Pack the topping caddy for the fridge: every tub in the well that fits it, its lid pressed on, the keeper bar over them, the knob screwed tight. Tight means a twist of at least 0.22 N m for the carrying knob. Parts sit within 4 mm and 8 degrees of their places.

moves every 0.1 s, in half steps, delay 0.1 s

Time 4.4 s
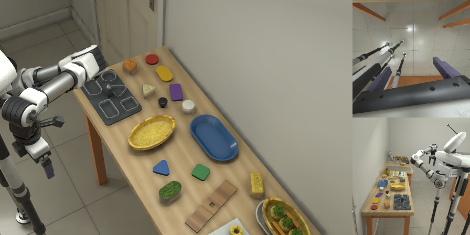C552 R410771416500600500569500427110e440747494

hold
B500499500
B501495500
B502490500
B503485500
B503481500
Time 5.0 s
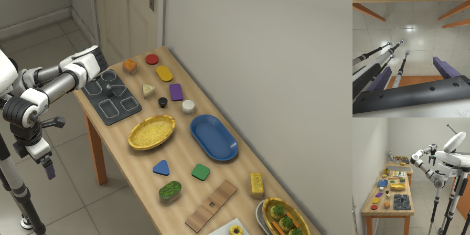C552 R412771415500600500569500427110e442747493

B504477500
B505473500
B506469500
B506466500
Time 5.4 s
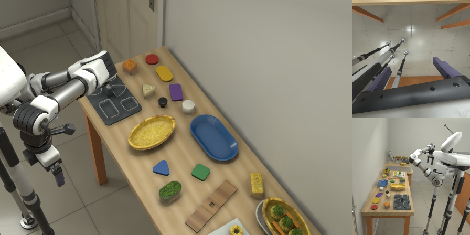C552 R420771409500600500569500427110e450747487

B506463500
B507461500
B507460500
B508458500
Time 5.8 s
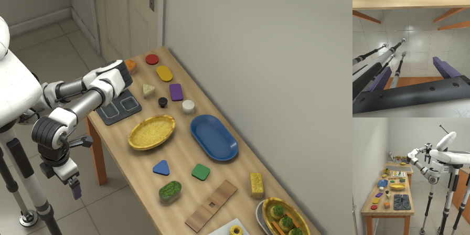C552 R433771399500600500569500427110e463747477

B508457500
B508457499
B507458499
B507459500
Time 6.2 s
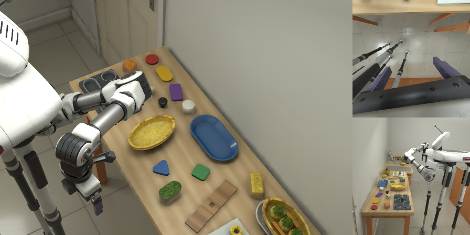C552 R449771388500600500569500427110e478747466

B507460500
B507462500
B507464500
B506467500
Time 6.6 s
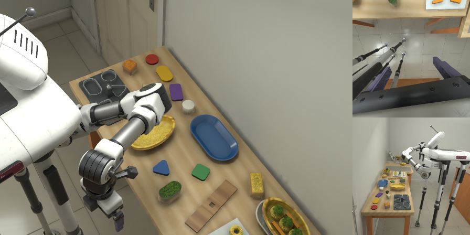C552 R463771377500600500569500427110e492747455

B505471500
B504475500
B504479500
B503483500
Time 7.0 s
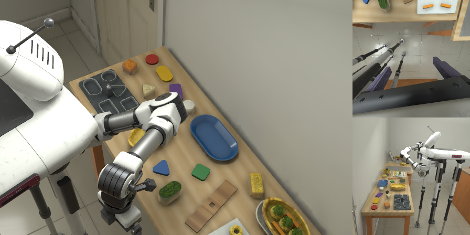C552 R474771369500600500569500427110e503747447

B502488500
B501492500
hold
hold
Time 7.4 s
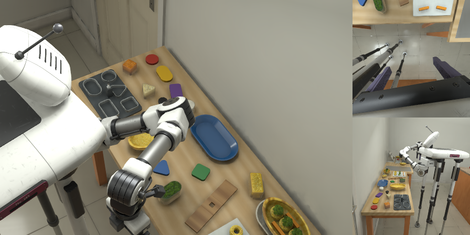C552 R478771366500600500569500427110e508747444

hold
hold
hold
E502499
E517494
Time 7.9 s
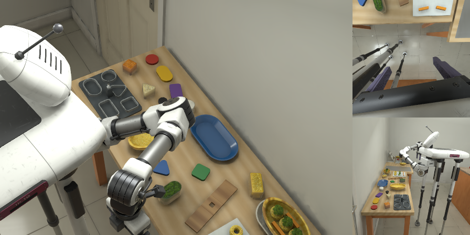C552 R478771366500600500569500427110e508747444

E545484
E579473
E609462
E628455
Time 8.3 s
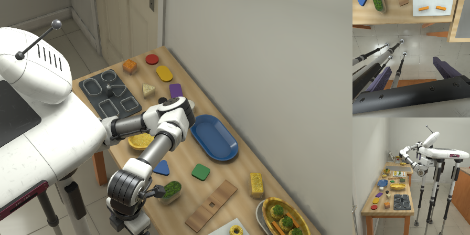C552 R478771366500600500569500427110e508747444

E634453
E625456
E603464
E569476
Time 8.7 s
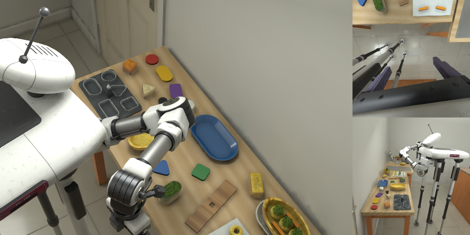C552 R478771366500600500569500427110e508747444

hold
hold
hold
hold
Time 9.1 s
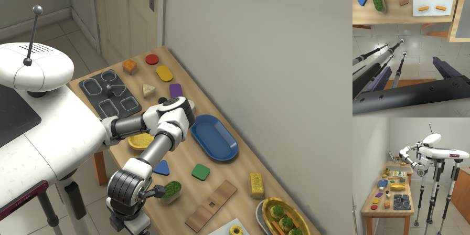C552 R478771366500600500569500427110e508747444

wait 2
R501500502
R505504511
R513508525500498500500
R525516546500496500500
